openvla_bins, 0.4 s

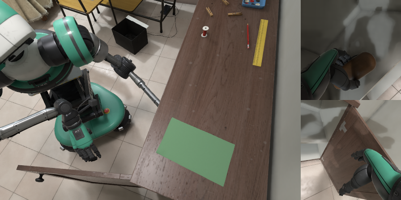R -245 191 780, 8 48 88, 42 78 -46, 96, tips 15 -12 123, 21 106 124, 4 106 125, -13 107 122, -28 104 102. L 162 203 995, 8 47 88, -82 -47 33, 59, tips 16 -8 124, 21 -84 125, 4 -80 125, -13 -80 122, -27 -81 109. Camera 1454, -8 -48 -88

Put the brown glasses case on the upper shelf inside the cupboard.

128 128 128 128 128 128 255 128 128 128 128 128 128 128 128 128 128 128 128 128 128 128 130 129 128 127 128 127 118 128 128 128 128 128 128 128 128 128 128 128 128 128 128 128
